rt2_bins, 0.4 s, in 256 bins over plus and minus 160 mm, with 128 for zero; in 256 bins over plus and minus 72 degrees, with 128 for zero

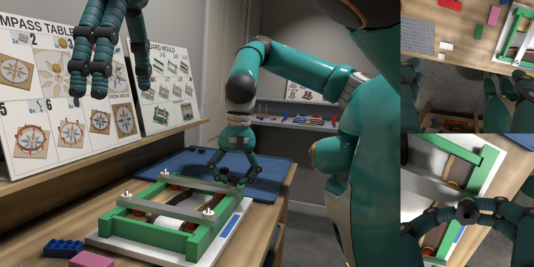R 362 -72 947, 1 -1 -100, -96 -29 0, 22, tips 0 -22 129, 12 18 131, -12 17 130. L 470 337 1201, 0 0 -100, 0 -100 0, 126, tips 0 75 145, 12 -74 147, -12 -74 147. Base. Camera 298 702 1218, 19 -96 -19, -98 -20 5

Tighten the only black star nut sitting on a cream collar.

0 128 128 128 128 128 45 240 128 128 128 128 128 128 128 127 127 128 128 128 128 128 128 0 128 128 128 128 128 128 128 128 128 128 128 128
